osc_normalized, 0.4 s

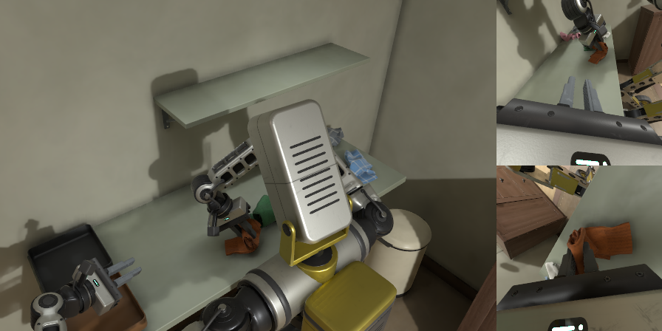R 309 -54 61, -37 -42 -82, 55 62 -57, 15. L 353 275 141, 20 -94 -28, -91 -8 -40, 17. Base. Camera -303 468 917, 61 -52 -60, -65 -76 0

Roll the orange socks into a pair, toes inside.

[0.049, 0.052, -0.005, -0.252, 0.226, 0.028, 0.78, 0.000, 0.000, 0.000, 0.000, 0.000, 0.000, 0.68, 0.000, 0.000, 0.000]
